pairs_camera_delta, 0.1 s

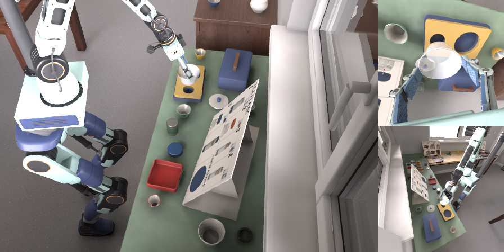R -6 -230 1464, 39 48 79, -31 -74 60, 92. Base. Camera 1152, 0 -62 -78

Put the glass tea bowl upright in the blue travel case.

position x=+9 y=-39 z=+34 rotation rx=+0.5 ry=-3.7 rz=-4.7 grip=-9 | base forward=+0 left=+0 turn_left=+0.0
